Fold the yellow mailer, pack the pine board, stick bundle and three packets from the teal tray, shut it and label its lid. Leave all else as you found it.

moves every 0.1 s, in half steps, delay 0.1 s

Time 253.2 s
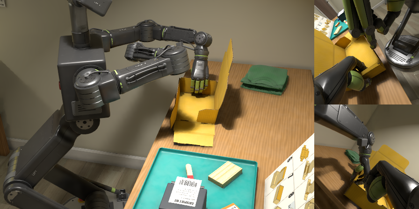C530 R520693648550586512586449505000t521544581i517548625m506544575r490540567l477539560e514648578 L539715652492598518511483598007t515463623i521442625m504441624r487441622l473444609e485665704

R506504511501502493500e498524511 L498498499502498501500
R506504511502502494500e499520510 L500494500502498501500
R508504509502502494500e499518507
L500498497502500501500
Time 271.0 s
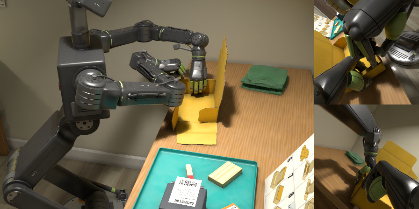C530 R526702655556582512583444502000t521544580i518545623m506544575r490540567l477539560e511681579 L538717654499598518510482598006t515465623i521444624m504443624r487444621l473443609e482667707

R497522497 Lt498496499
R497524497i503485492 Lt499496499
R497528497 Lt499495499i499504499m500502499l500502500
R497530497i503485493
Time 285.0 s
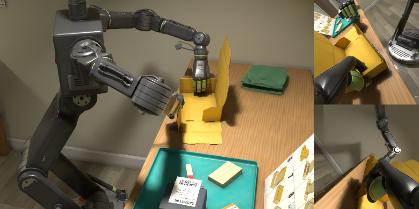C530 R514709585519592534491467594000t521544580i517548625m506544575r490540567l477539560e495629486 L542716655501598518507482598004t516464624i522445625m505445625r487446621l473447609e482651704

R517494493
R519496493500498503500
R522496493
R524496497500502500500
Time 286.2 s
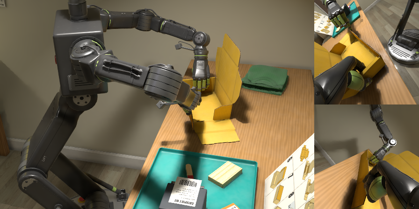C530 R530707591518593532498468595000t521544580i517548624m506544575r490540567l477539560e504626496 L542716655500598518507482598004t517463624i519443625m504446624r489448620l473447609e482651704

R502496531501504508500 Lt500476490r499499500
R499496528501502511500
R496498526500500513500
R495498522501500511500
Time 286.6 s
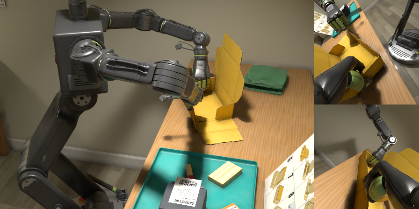C530 R530707598510594532503468595000t521544580i517548624m506544575r490540567l477539560e508625502 L542716655500598518507482598004t517463624i519443625m504446624r488447620l473447609e482651704

R493498518501498511500 Lt499476490i501517493
R490498515501496511500
R491498511501498508500
R493500505
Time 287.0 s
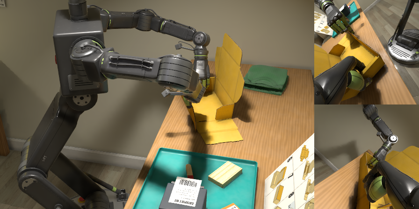C530 R529707601502595532504467594000t521544580i517548625m506544575r490540567l477539560e511624506 L542716655500598518507482598004t517464624i521443625m504446624r488447620l473447609e482651704

R496498502
Lt498476490i499516493m500506497
hold
Lt498474489i499517493m500507497
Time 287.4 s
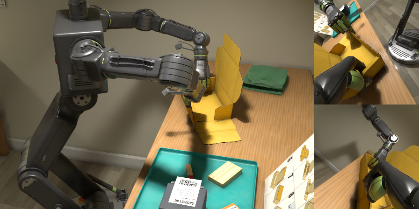C530 R528707602501595533504467594000t521544580i517548625m506544575r490540567l477539560e511624506 L542716655501598518507482598004t517464624i521443625m504446624r488447620l473447609e482651704

L498502499t498473487i499518492m501507496
R497498497 L498506499
R494500489500498494500 L497508500t498472487
R490500478501496490500 L497510500
R489498467500496487500
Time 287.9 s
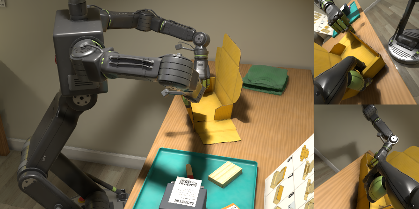C530 R527707599505594533501467594000t521544580i517548625m506544575r490540567l477539560e509625504 L542717655501598518507482598004t517464624i523444625m505447624r488447620l473447609e482652704

R490496460499496486500 L496510502
R494498455499494486500
R499500452502492489500
R504502453501494490500
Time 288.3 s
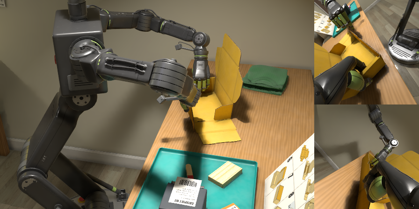C530 R526707591512594533495467594000t521544580i517548625m506544575r490540567l477539560e503625495 L542717655501598518507482598004t517464624i523444625m505447624r488447620l473447609e482652704

R505502457499494492500
R503502466500494494500
R502502476500496497500
R500502487 Lt496472487m500505498
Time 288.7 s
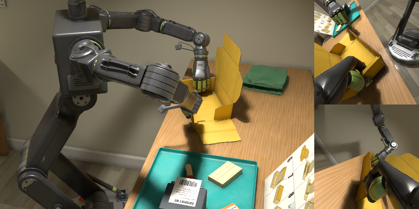C530 R528708582516593534489467594000t521544580i517548625m506544575r490540567l477539560e499624490 L542717655501598518507482598004t517464624i523444625m505447624r488447620l473447609e482652704

hold
R500498500
hold
hold
R506498500e498508496
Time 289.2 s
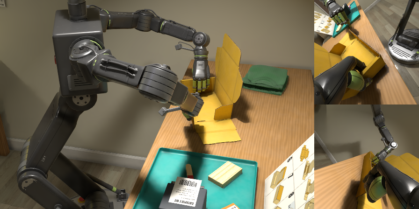C530 R528708581516593534489468594000t521544580i517548625m506544575r490540567l477539560e499624490 L542717655501598518507482598004t517464624i523444625m504447624r488447620l473447609e482652704

R514498496
R521498494
R524498500e505510504
R530496505e508514507
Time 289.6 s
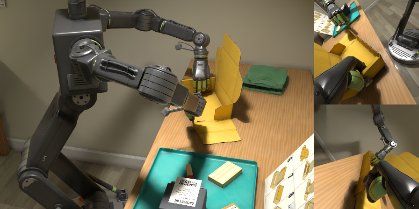C530 R532708580516593534489468594000t521544580i517548625m506544575r490540567l477539560e499626490 L542717655501598518507482598004t517464624i523444625m504447624r488447620l473447609e482652704

R533496507e514508515
R535496514
R531498522
R525496527
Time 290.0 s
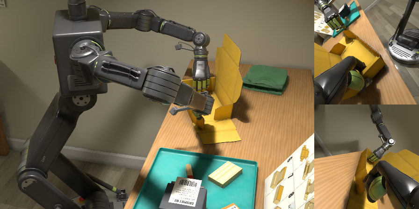C530 R539708582516593534489468594000t521544580i517547624m506544575r490540567l477539560e503627494 L542717655501598518507482598004t517464624i523444625m504447624r488447620l473447609e482652704

R516496524
R510496522500500497500
R507496519
hold
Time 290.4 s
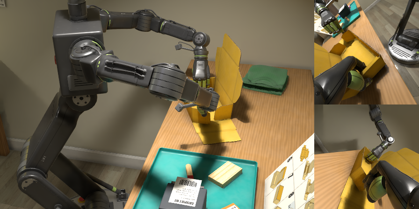C530 R543707588517593534488468594000t521544580i517547624m506544575r490540567l477539560e506627498 L542717655501598518507482598004t517464624i523444625m504447624r488447620l473447609e482652704

R499498504i500502501
R499498502 Lt495472487i497518492
hold
hold
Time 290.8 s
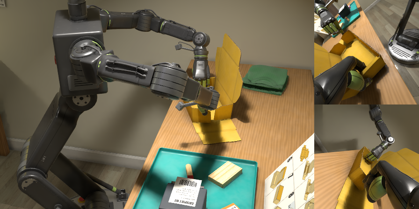C530 R543707588517593534488468594000t521544580i518547624m506544575r490540567l477539560e506628499 L542717655501598518507482598004t516464624i519444625m504447624r488447620l473447609e482652704

R501498508500500503500i499503501
R503498518
R502498525499498504500
R501498530499498507500
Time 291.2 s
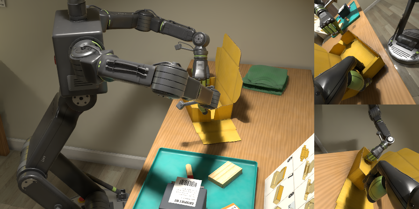C530 R543707591514593534489468594000t521544580i517548624m506544575r490540567l477539560e508627502 L541717655501598518507482598004t515464624i518444625m504447624r488447620l473447609e482652704

R495498533499496510500
R490500536498494514500
R485500532497494516500
R483502525498496514500
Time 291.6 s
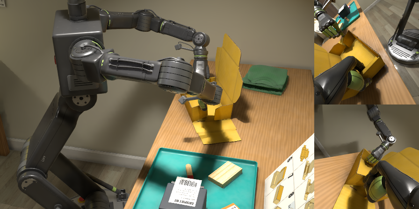C530 R541707599504594533488468594000t521544580i517548625m506544575r490540567l477539560e513626509 L541717655501598518507482598004t515464624i518444625m504447624r488447620l473447609e482652704

R484500518500496513500
R487500512499496510500
R492498506
R496498502499500502500
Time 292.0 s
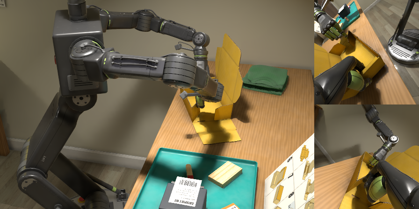C530 R539708601496595532488467594000t521544580i517549625m506544575r490540567l477539560e514626513 L541717655501598518507482598004t515464624i518444625m504447624r488447620l473447609e482652704

Lt495473487i501519491
hold
hold
R497498500i500499500 Lt495471487i496516493
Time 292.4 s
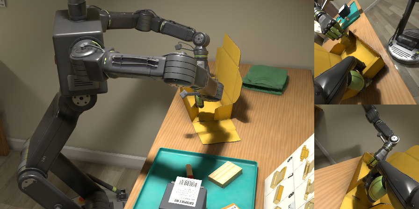C530 R539708601496595532489468594000t521544580i517549625m506544575r490540567l477539560e514626513 L542717655501598518507482598004t516465624i525446624m504447624r488447620l473447609e482652704

R493498502
R492500503
R495500503
Ri500499500
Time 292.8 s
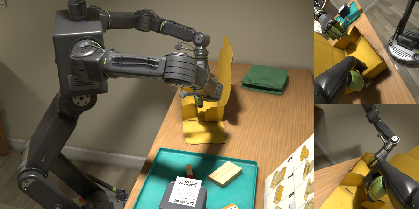C530 R538708602496595532489468594000t521544580i517548625m506544575r490540567l477539560e514626513 L542717655501598518507482598004t514465624i523446624m504446624r488447620l473447609e482652704

R497498500
hold
Ri500501500 Lt498471487r501502500
R500498500
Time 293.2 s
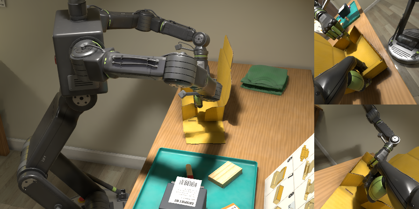C530 R537708602496595532488468594000t521544580i517546624m506544575r490540567l477539560e514626513 L542717655501598518507482598004t514465624i523446624m504446624r488447620l473447609e482652704

R501498498
R512496489501502496500
R522494477501504490500
R522488469502504489500
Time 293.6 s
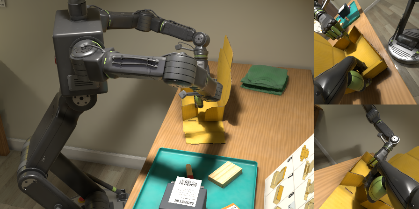C530 R539707600498595532489468594000t521544580i518545624m506544575r490540567l477539560e513626511 L542717655501598518507482598004t515465624i523446624m504446624r488447621l473447609e482652704

R516480463502504489500i500502501 Lt499471487i496516492r500503499
R511472457499502489500
R509470447498502490500e471484457
R515470436494500498500e473488461
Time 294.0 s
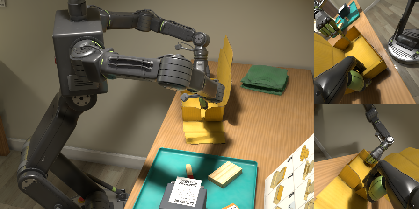C530 R544702590508594532488469594000t521544580i518547624m506544575r490540567l477539560e508623502 L541717655501598518507482598004t513465624i516446624m504446624r488447621l473447609e482652704

R523474427488496505500e479488472
R530480423485494508500e486496480 L499508502499500502500
R531486418484496510500e486508480 L499508502497500500500
R529494411486496507500e483524474 L497506503496500499500
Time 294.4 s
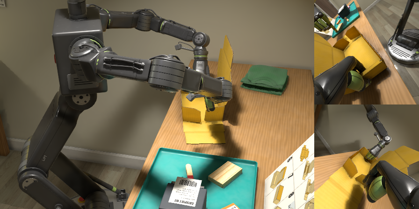C530 R549698574504597525487476596000t521544580i518547624m506544575r490540567l477539560e503622496 L541717655500599517508483598004t513465624i517446624m504446624r488447621l473447609e482652704

R526500406489498504500e481528473 L497506503493500499500
R523506406492498503500e484518481 L499504504493498499500
R520508412493498502500 L499502504491498498500
R521510418493498502500 L498502506490500499500t502471488r500504498
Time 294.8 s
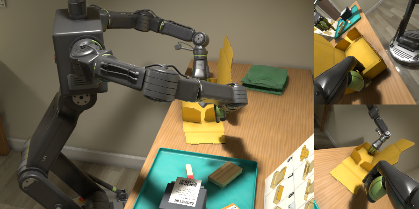C530 R554699553500598518486483597000t521544580i518547624m506544575r490540567l477539560e500627491 L541717655502599512507487599004t513465624i517446624m504446624r488447621l473447609e480653706

R520512422493498502500 L498502506490500499500
R515518431 L498500506491500498500
R513520440494500500500 L498500506491500498500
R510520448494500500500 L498500506491500498500
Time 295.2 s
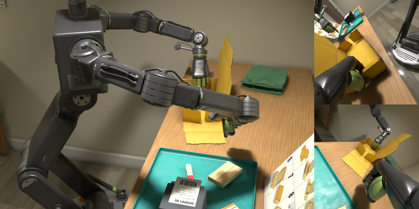C530 R558703536499599514485486598000t521544580i518547624m506544575r490540567l477539560e500630491 L542717655503600505507494600004t513464624i517445624m504445625r487446621l473447609e478655707

R508518457496498502500 L498498506493500499500
R507516461496498502500 L498498506493498499500
R505516467
R500508482 L497498503t502474488i503518492r501506497
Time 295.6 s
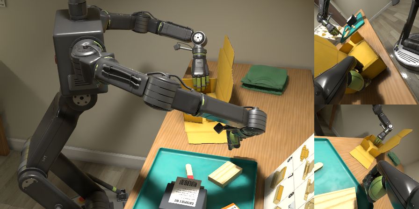C530 R561707526498599511484489598000t521544580i518547624m506544575r490540567l477539560e501633492 L542717656503600500507499600004t513463624i517445624m504445625r487446621l473447609e477656708

R497500495498500499500 L497498503498500499500
R497498500
hold
Ri499501500 L497498500
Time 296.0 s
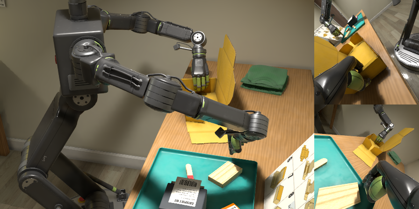C530 R561708524498599511484489598000t521544580i518547624m506544575r490540567l477539560e501634492 L541717656504600500507500600004t513463623i516444624m504445625r487447621l473447609e477656708

Rt507505504i498516504m500500505r500500501
Rt520521508i498550502m499509529r500500518l500499506
Rt530536506i501577488m498551550r497523546l497507528
Rt529544496i509577471m498595531r494574547l487543543
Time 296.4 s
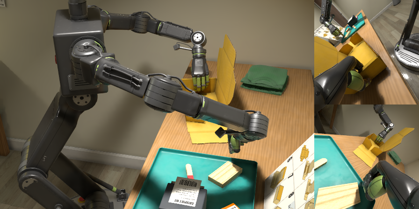C530 R561708524498599510484489598000t540562590i515593627m505554607r490541588l478538570e501634492 L541717656504600500507500600004t513463623i516444624m504445625r487447621l473447609e477656708

Rt516542483i509550470m500595500r493601513l481577523
Rt506526484i509524480r496580485l484572499
Rm501518487l495540485
Rt495504498m500508491r499511490l501514488
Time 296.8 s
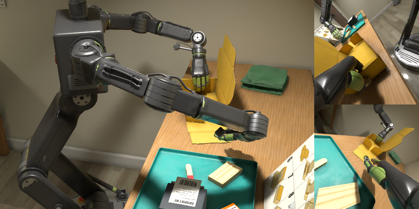C530 R561708524498599510484489598026t559602574i526640601m505648608r483641601l459616592e501634492 L541717656504600500507500600004t513463623i516444624m504445625r487447621l473447609e477656708

Ri501503496l501507493
R492502501497502500500t497501501i500503496 L499498502496500499500
R487506502t499500500l500502498 L497498503493500499500
R483510504496502499500m500501500 L496498505490500499500t502475489i503519491m500508496r501506497
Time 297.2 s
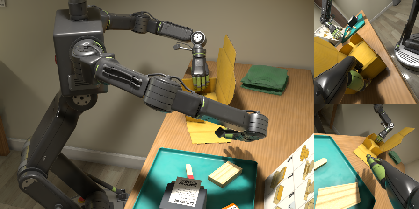C530 R560709524498600509485490598028t555604575i526640601m504653602r482645597l460623585e501633491 L542717656504600498507502600004t513463623i516444624m504445625r487447621l473447609e476656708

R480514504494504498500 L499498504490500499500
R479516503493506499500t501500500 L498498506489500498500i502518492
R476518503493506499500 L496498505486500498500i498513495m501507497
R473520503493504499500 L496498507483500498500i495510496m501506497l500501499e494508500
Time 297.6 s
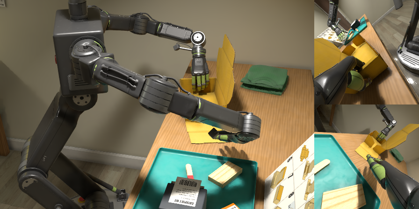C530 R556713525499600505488495599028t556604574i526640601m504654602r482645597l460623585e497632488 L542716656504599490507510599004t516464624i527446625m503446625r487447620l473447610e475658709

R472522502493504499500e483506486 L498500509483500498500t499473488i494508497r501506497e497502500
R472522502493506499500e482512484 L498500509483500498500t499475489i497514494l501502499e497512497
R475522502493506499500e485512487 L498498506484500500500t498477490i498519492m501508496l500501500
R480518501493504499500e491508492 L498498506487500500500
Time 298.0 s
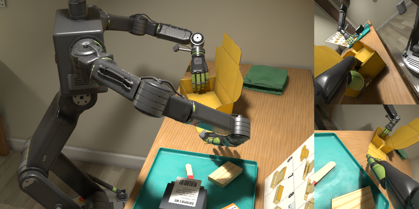C530 R551718525499600499492501600028t556604574i526640601m504654602r482645597l460623585e493634484 L541717657505597477507522597004t516462623i523442626m504445625r488448620l473448609e473660709

R483514501494504498500 L499498504489500498500
R483510501496504499500 L499498504490500499500
R486508501497502500500 L497498503493500499500
R492504501 L496498502496500499500
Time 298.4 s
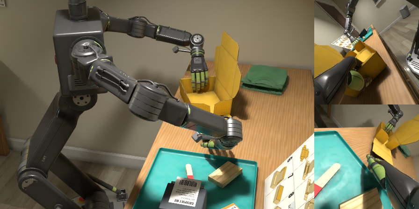C530 R547722525500600495495505600028t556604574i526640601m504654602r482645597l460623585e491634483 L541716658505595470507530595004t516462623i523442626m504445625r488448620l473448609e473662709

R496500499
Lr501506497l502501500
L499498502
hold
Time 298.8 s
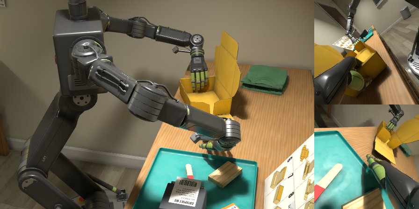C530 R547722524500600495495505600028t556604574i526640601m504654602r482645597l460623585e491634483 L541716658505595469507531595004t516462623i523442626m504445625r488448620l474448609e473662709

hold
R508498507498498499500
R516500512498496499500 L497500500t497477491l500501499
R524498518500492500500
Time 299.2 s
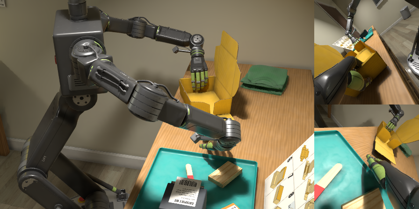C530 R549723525500600494494506600028t556604574i526640601m504654602r482645597l460623585e493635485 L541716658505595469507531595004t516463623i523443626m504446625r488448620l474448609e473662709

R524498524500490500500 L497502500
R523498528500490500500 L499504502
R518498531502492501500 L497506500
R511500533503496500500 L497508500
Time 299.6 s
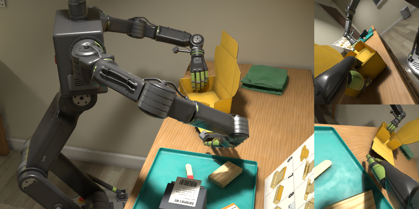C530 R554723531500600495486505599028t556604574i526640601m504654602r482645597l460623585e500636491 L541716658505595469507531595004t516463624i523443626m504446625r488448620l473448609e473663708

R508500533504500498500
R504500530503500500500 L497510500
R500502524503500500500
R498500514 L497510500t497478491i496519491r501506496l501501500
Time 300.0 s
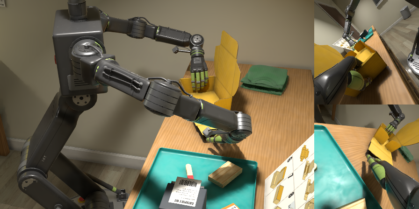C530 R556723537500600497486503599028t556604574i526640601m504653602r482645597l460623585e502637493 L541717658506595469507531595004t516462624i523443626m504446625r488448620l473448609e473663708

hold
Li498520491
Li503521491
hold
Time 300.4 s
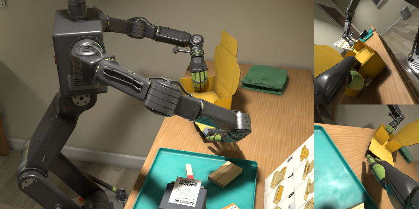C530 R556723538500600498486502599028t556604574i526640601m504653602r482645597l460623585e502637493 L541717658506595469508531595003t516462624i516444625m504446625r488448619l474448609e473663708

R499496502502500501500 L498508499504500501500
L498508496509498502500
R497494503503500500500 L498510496511498502500
R497490503506500500500 L500510494511500502500i502521490r501505497l499500500
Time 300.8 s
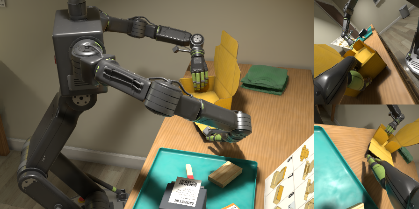C530 R555723538500600499486501599028t556604574i526640601m504653602r482645597l460623585e502638493 L541717658505596474507526596003t516463624i517444625m504446625r488448619l474448609e473662709

R499490504507500501500 L500510494516500503500
R499490504506500502500 L499512492519500503500t496477490i501520490r501504498
R499490504504500501500 L498512490521500503500i499518492m500506497r500503498
R499490504506500500500m500500499 L498514490523500504500
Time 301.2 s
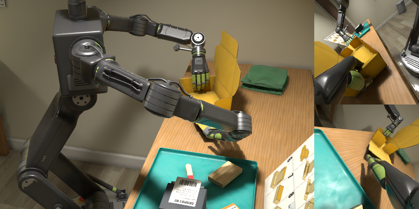C530 R555721539499600504486496599028t556604574i526640601m505653602r482645597l460623585e502638493 L542717657503599487506513599003t517464624i522445625m504447624r488450618l473448609e475659708

R497492503 L498514490523502504500t495474489i498515493r500501499e520482486
R499494502503500500500m500501498 L498514490523502504500
L498516490522502505500
R499498502502500501500m500500499 L498516490520502504500t494473488r500496503
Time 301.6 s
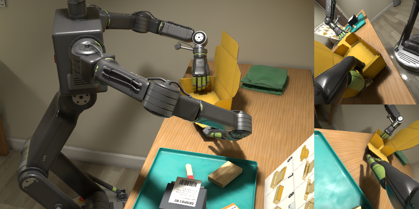C530 R555720540499600506486494599028t556604574i526640601m505653602r482645597l460623585e501638493 L542717656499600506506494600003t518466624i523446624m504449623r488451617l473448609e479654706

L498516490517500502500
R499498502m499501499 L497514492514500502500t502468485i497513494
Rm499503498 L497514492511502502500
L497514492510502504500
